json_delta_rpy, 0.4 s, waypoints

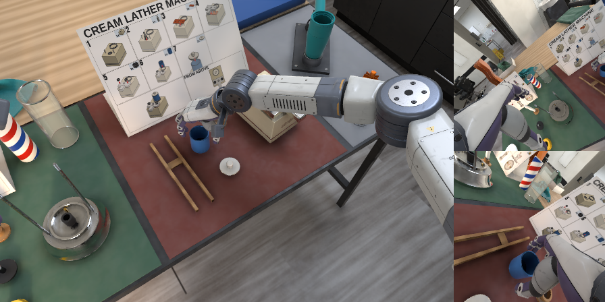R 711 -143 47, 0 0 -100, 79 61 0, 74, tips 15 2 124, 24 91 125, 6 92 125, -10 40 66, -21 39 59. L 564 233 409, 0 0 -100, -100 0 0, 96, tips 15 12 123, 21 -106 124, 4 -106 125, -13 -107 122, -28 -104 102. Camera 227 82 794, 45 -29 -84, -54 -84 0

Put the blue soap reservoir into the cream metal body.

{"right": {"position": {"x": -0.7, "y": 0.3, "z": 0.1}, "rotation": {"roll": 0.0, "pitch": -0.1, "yaw": 0.0}, "grip": 0.65, "thumb": {"thumb_x": 0.0, "thumb_y": 7.0, "thumb_z": 0.0}, "index": {"index_x": 0.0, "index_y": -6.0, "index_z": 0.0}, "middle": {"middle_x": 0.0, "middle_y": -5.0, "middle_z": 0.0}, "ring": {"ring_x": 0.0, "ring_y": 0.0, "ring_z": -0.5}, "little": {"little_x": 0.2, "little_y": 0.0, "little_z": 0.1}}, "left": {"position": {"x": -0.1, "y": 0.0, "z": 0.1}}}
